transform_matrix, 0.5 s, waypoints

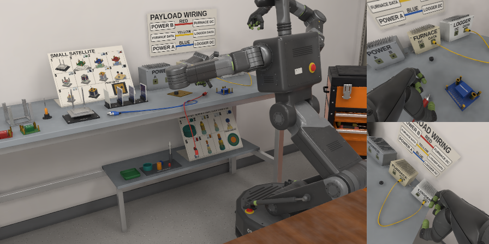R 449 -234 1113, 0 0 -100, 100 0 0, 19, tips 16 23 107, 17 70 107, 6 43 74, -10 40 66, -21 39 59. L 450 139 844, -9 -40 -91, -97 23 0, 33, tips 15 -14 111, 15 -81 113, 6 -44 74, -10 -40 66, -21 -39 60. Base. Camera -1069 1425 1341, 76 -56 -33, -60 -80 -4
right matrix: 0.001 1.000 0.001 0.449 1.000 -0.001 0.005 -0.234 0.005 0.001 -1.000 1.113; gripper: 0.019; thumb: 0.016 0.023 0.107; index: 0.017 0.070 0.107; middle: 0.006 0.043 0.074; ring: -0.010 0.040 0.066; little: -0.021 0.039 0.059
left matrix: -0.210 -0.973 -0.093 0.450 -0.889 0.230 -0.395 0.139 0.406 0.000 -0.914 0.844; gripper: 0.033; thumb: 0.015 -0.014 0.111; index: 0.015 -0.081 0.113; middle: 0.006 -0.044 0.074; ring: -0.010 -0.040 0.066; little: -0.021 -0.039 0.060
base: 0.000 0.000 0.000

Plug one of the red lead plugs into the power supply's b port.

right ring: -0.010 0.040 0.065; little: -0.022 0.040 0.059
left matrix: 0.317 -0.938 0.140 0.458 -0.855 -0.346 -0.385 0.189 0.410 0.002 -0.912 0.846; gripper: 0.045; thumb: 0.015 -0.006 0.121; index: 0.015 -0.088 0.122; ring: -0.010 -0.040 0.067; little: -0.021 -0.039 0.059
